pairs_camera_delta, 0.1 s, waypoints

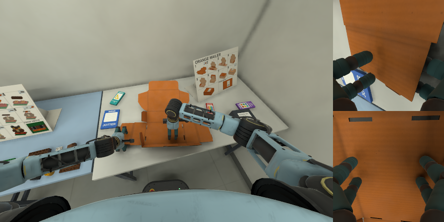R 34 116 685, 0 59 81, 3 81 -59, 90, tips 19 -53 131, 19 53 131, -19 53 131, -19 -53 131. L -256 159 674, -1 6 100, 2 100 -6, 39, tips 19 28 112, 19 -27 112, -19 -27 112, -19 27 112. Base. Head -4 54. Camera 652, 0 -59 -81

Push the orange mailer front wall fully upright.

R: position x=+4 y=+15 z=+9 rotation rx=-0.4 ry=+0.0 rz=-0.1 grip=+1 thumb thumb_x=+0 thumb_y=+0 thumb_z=+0 index index_x=+0 index_y=+1 index_z=+0 middle middle_x=+0 middle_y=+0 middle_z=+0 ring ring_x=+0 ring_y=-1 ring_z=-1 | L: position x=-1 y=+0 z=+0 rotation rx=-0.3 ry=+0.1 rz=+0.1 grip=-1 thumb thumb_x=+0 thumb_y=+0 thumb_z=+0 index index_x=+0 index_y=-1 index_z=+0 middle middle_x=+0 middle_y=-1 middle_z=+0 ring ring_x=+0 ring_y=+1 ring_z=+1 | base forward=+0 left=+0 turn_left=-0.1 | head pan=-0.5 tilt=-0.1
